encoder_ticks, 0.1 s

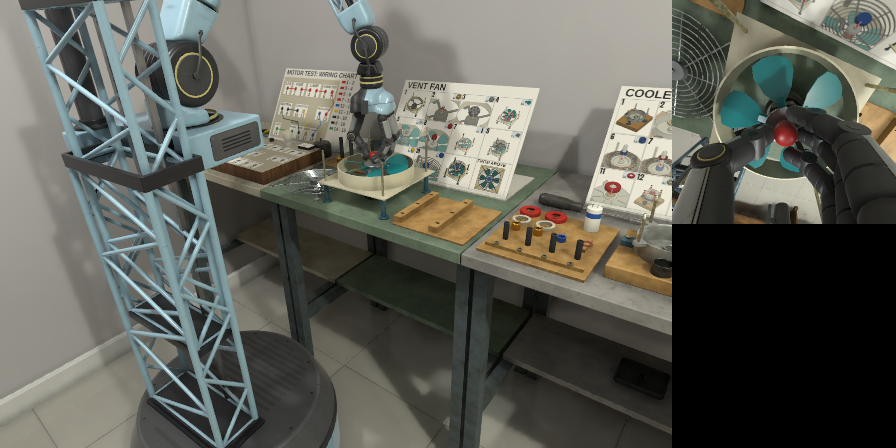R joints 3 31 -34 133 40 26 6, 451 -244 931, 0 1 -100, 25 -97 -1, 26, tips 0 -23 175, 30 11 175, 0 26 179, -30 10 175. Torso joints 555. Camera -541 -923 1322, 68 58 -45, 61 -79 -8
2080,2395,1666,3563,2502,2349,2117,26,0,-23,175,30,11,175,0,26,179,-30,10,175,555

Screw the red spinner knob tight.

2007,2427,1580,3561,2584,2386,2354,11,0,-10,170,30,13,175,0,10,175,-30,12,175,555
